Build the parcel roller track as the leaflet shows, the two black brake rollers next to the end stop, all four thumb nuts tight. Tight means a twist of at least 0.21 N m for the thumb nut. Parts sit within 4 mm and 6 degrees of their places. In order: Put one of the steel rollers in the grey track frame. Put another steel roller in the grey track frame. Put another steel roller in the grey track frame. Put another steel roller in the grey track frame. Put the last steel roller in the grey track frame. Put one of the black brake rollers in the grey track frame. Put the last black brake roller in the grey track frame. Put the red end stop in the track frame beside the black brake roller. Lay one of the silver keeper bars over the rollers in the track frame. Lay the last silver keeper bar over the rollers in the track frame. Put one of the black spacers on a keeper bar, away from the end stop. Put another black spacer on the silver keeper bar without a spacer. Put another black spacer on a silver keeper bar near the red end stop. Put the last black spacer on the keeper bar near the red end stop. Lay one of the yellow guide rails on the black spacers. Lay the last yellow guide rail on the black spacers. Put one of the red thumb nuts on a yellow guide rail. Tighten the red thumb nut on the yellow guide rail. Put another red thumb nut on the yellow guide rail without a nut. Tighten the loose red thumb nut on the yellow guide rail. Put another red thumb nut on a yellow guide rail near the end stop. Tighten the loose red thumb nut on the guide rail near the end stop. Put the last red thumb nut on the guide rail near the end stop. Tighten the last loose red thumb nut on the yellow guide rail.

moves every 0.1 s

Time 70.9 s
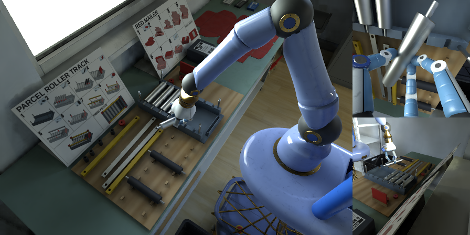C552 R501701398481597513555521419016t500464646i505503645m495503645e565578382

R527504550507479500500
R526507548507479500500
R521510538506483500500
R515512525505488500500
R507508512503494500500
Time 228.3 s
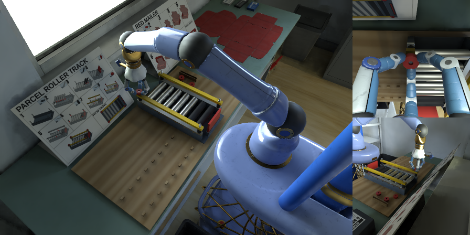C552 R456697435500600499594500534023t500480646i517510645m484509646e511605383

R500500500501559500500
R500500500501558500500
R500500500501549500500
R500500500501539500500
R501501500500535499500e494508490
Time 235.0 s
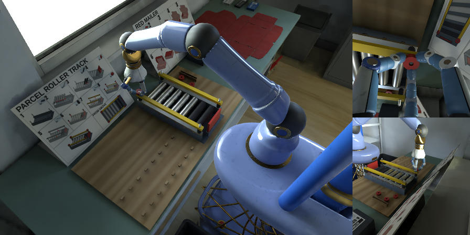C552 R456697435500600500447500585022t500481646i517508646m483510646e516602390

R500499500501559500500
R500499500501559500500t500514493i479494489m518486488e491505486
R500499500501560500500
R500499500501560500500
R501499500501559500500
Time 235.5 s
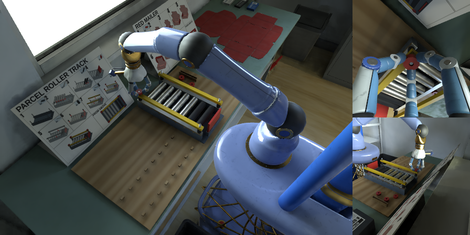C552 R455697435500600500551500586022t500481645i516509646m483510646e511605384

R501499500501559500500
R501499500501559500500
R501499500501559500500
R501499500501559500500
R501499500501559500500
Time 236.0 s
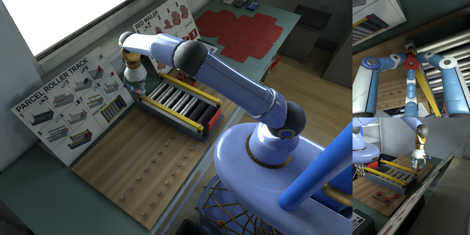C552 R456697436500600500600500496022t500481645i516509646m482510646e508608379

R500499500501546500500
R500499499500523500500
R500499499500507500500m520486487
hold
hold
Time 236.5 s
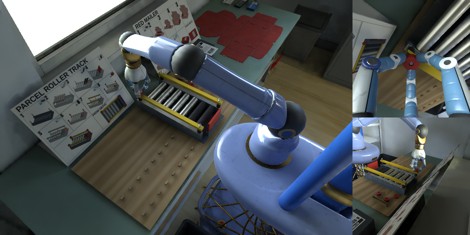C552 R456697436500600500589500455022t500481645i516509646m482510646e507609377

R500499500500498500500t500507497i489497496m511493495
R500499500500496500500t500501500i499500500m500500501
R500499499500492500500t500499500i501500500m499500500
R500499499500487500500t500499500i501500500m499501500
R500500499500476500500t500498499i501501499m499501499
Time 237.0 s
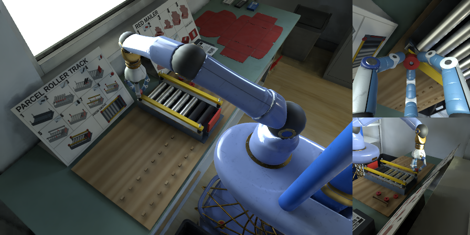C552 R456697435500600500594500465027t500479646i518510646m481510647e507609377

R500500500500464500500t500498499i502501499m498502499
R500500500499453500500t500497500i503501499m497502500e504495505
R501499500499445500500t500498500m498501500
R500500500499441500500i501500500
R500500500499441500500t500499500i502501500m499501500
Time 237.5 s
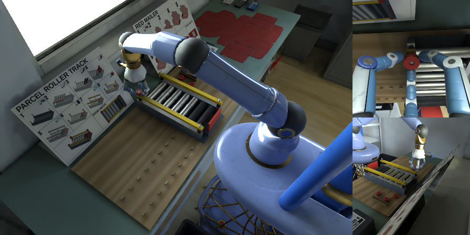C552 R456697435500600500587500549033t500476645i521512645m478512646e509606381

R500499500499441500500t500498501i502501501
R501499500500441500500m499501500
R501500500500441500500t500498501i501501501
R500500500499440500500
R500499500499440500500
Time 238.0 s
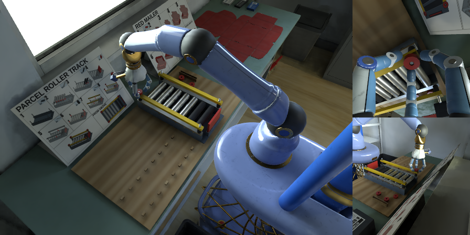C552 R456697435500600500497500600037t500474646i523513647m477513646e513603387

R500499500499441500500
R501499500499441499500
R501500501499441499500
R500500501499441500500
R500500500499441500500
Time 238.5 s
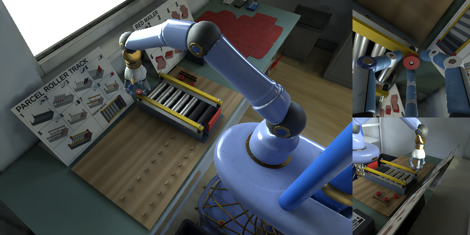C552 R456697435500600500410500544037t500473646i523513647m477513646e517602393

R500500499499441500500
R500500500499441500500
R500500500500441500500
R500500500500441500500e505501508
R500499500499440499500
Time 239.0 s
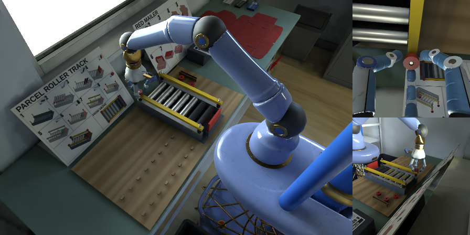C552 R456697435500600500419500441037t500473646i523513647m477513646e521602399

R500499500499440499500
R501500501499441500500
R500500500500441500500
R500500500500441500500
R500500500499445500500
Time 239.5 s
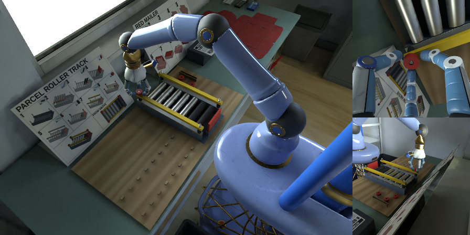C552 R456697435500600500515500401037t500473646i523513647m477513646e525603405

R500500500499465500500
R500500500500487500500
hold
hold
R500499500500501500500t500503500i498499500m502499500
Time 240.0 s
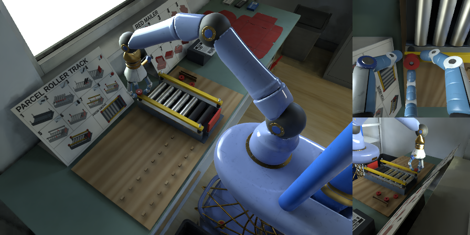C552 R456697435500600500545500411037t500473646i523513647m477513646e526604406

R500499500500503500500t500505500i496497500m504498500
R500500500500507500500i496497500
R500500500500513500500t500505500i496497500m504498500
R500500500500525500500t500504500i496498500m504498500
R500500500501536500500t500501500i498500500m500499500
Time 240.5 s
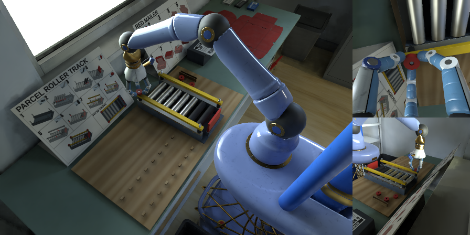C552 R456697435500600500518500402026t500480647i519509647m482511647e525604405

R501500500501547500500t500507497i489495495m508494496
R500500500501555500500t500513493i481491489m517489490
R500499500500559501500t500515492i479490487m519488488
R500499500501559501500t500513494i481492490m518489490
R500499500501559500500t500513494i480493490
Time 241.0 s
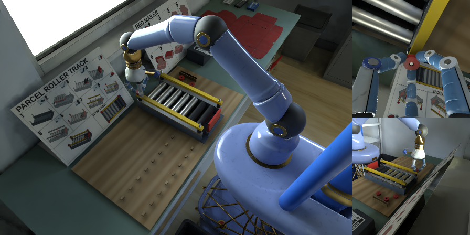C552 R456697435500600500426500433022t500482645i517508646m483511646e522602400

R500498500501560500500i479492489m518488489
R500499500501560501500i479493489
R500499500501559501500
R500499500500559500500
R500499501500559500500
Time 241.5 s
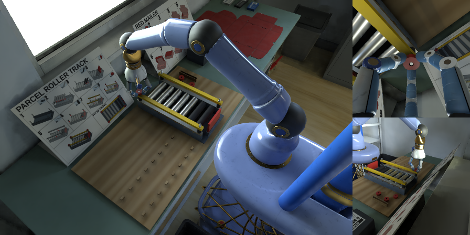C552 R456697435500600499406500534022t500482646i517508646m483510645e518602394

R500499501501559500500
R500499501501559500500
R500499501501559500500
R500499501501560500500i480494489
R501499500501560500500e491503485
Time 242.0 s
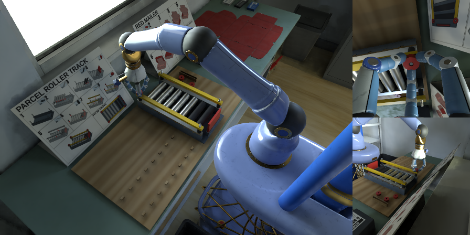C552 R455698435500600499487501599022t500481646i517508645m483510646e514603388

R501499500501559500500
R501499500501559500500
R501499500501559500500
R501499500501559500500
R501499500501559500500i480495490m518488489
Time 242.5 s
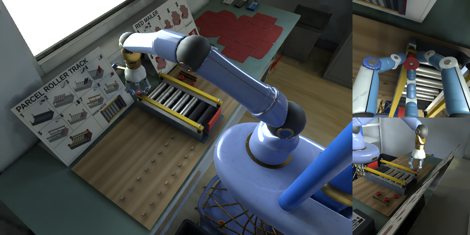C552 R455698435500600500581500558022t500481646i517508645m483510646e510606382

R501499500501559500500
R501499500501559500500
R501499500501560500500
R501499500501556500500
R500498499500535500500
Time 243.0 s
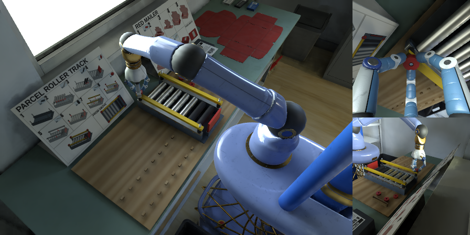C552 R456698436500600500592500460022t500482646i516509646m482510646e507609377

R500499499500513500500
hold
hold
R500499499500498499500t500510495i485495493m515491492
R500498499500497500500t500503499i495498498m505497498
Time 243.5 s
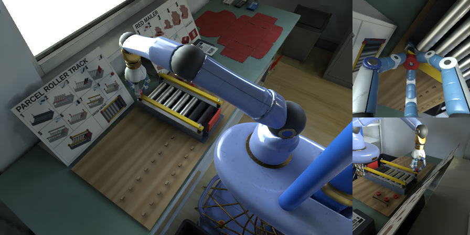C552 R456698436500600500590500457023t500481646i517509646m482510646e506609377

R500499499500493500500t500499500i501500500m499500500
R500499499500486500500t500499500i501501500m499501500
R500499499499475500500t500498500i501501500m499501500
R500499499499464500500t500498500i501501500m499501500
R500499500500452500500t500497499i503501499m497502499
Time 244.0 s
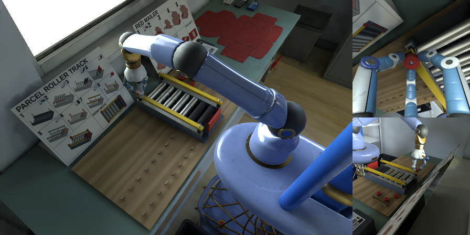C552 R455697435500600500600500499029t500478646i519511646m480511646e508608378

R500500500500444500500m498501500
R501500500499442500500e505496508
R501500500499441500500t500499500
R500499500500440500500t500498501i501501501m499501501
R500499500500441500500i501501501
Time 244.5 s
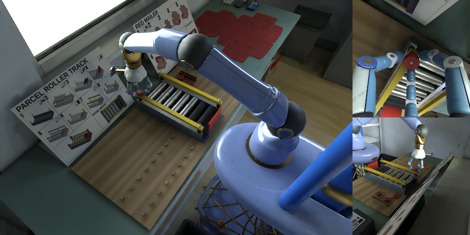C552 R455697435500600500548500588034t500475646i522512646m478513646e511605383

R500500500499441499500t500498501i501501501
R500500500499441499500i501501500
R501500500499441500500i501501500
R501499500499441500500
R500499500499441500500
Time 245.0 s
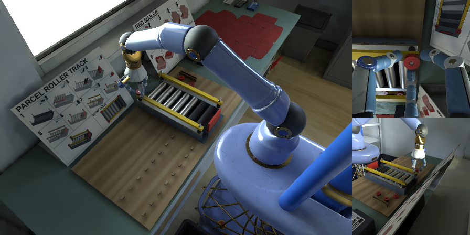C552 R456697435500600500445500584037t500474646i523513646m477513647e515603389

R500500500499440500500
R501500500499440500500
R500500500499441500500
R500500501500441499500
R500500501500441499500
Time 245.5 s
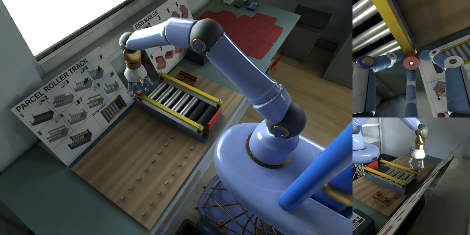C552 R456697435500600500401500490037t500474646i523513646m477513647e519602395

R500499500499441500500
R500499500499441500500
R501500500499441500500
R500500500499441499500
R500500500499441499500
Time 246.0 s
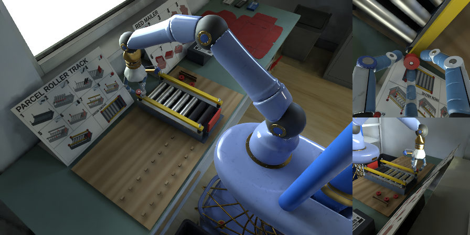C552 R456697435501600500462500407037t500474646i523513646m477513647e523603402

R500500500500441500500
R500500500500441500500
R500500500499444500500
R499500500499465500500
R500500500500487500500
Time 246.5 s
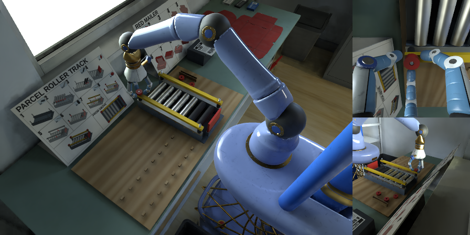C552 R456697435500600500545500411037t500474646i523513646m477513647e526604407

hold
hold
R501500500500501500500t500502500i498499500m503499500
R501500500500503500500t500505500i496498500m505497500
R500500500500508500500
R500500500500514500500t500505500i496498500m505497500
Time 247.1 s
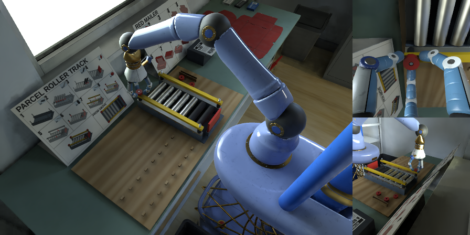C552 R456697435500600500541500409030t500478646i520512646m481511647e526604407

R500500500500524500500t500504500i496498500
R501499500500536500500t500501500i500499500m502499499
R500500500501547500500t500506497i492495496m509493495e494496488
R500500500501555500500t500512494i484491491m517488490
R500499500501558501500t500514493i481491490m519486488
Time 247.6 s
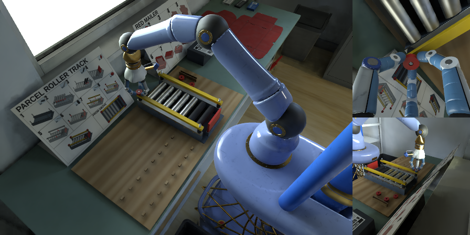C552 R456697435500600500472500404024t500481646i518509646m484512646e523603402

R501499500501559501500i482492491
R501499500501559500500m517486489
R500499500500560500500
R501499501500560500500m517485489
R501499500501559500500
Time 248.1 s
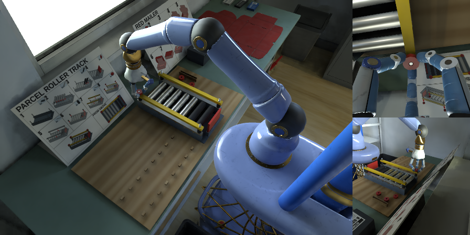C552 R456698435500600499402500480023t500481646i517510646m484511646e520602397

R501499500501559500500
R501499500501559500500
R501499500501559500500
R501499500501559500500
R501499500501560500500
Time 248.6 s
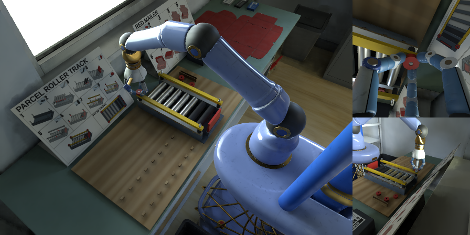C552 R456698435500600500436500577023t500481646i517510645m484511646e516602390

R501499500501560500500
R501499500501559500500i483493491m516484489e491504486
R501499500501559500500
R501499500501559500500
R501499500501559501500
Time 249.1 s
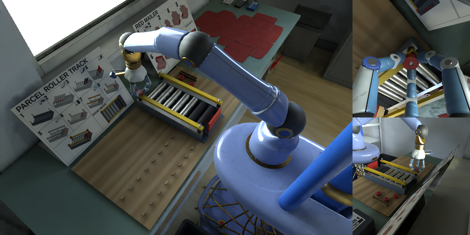C552 R456698435500600500539500592023t500481646i517510645m484510646e511605384

R501499500501559500500
R500499499501559500500t500515493i483492491
R500499499501559500500
R500499500501559500500m518485488
R500499500501559500500
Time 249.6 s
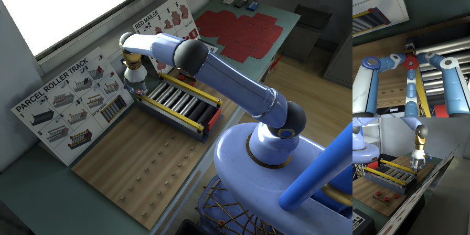C552 R456698435500600500600500509023t500480646i516510645m483510646e508608379

R500499500501556500500
R500499500500536500500
hold
hold
hold
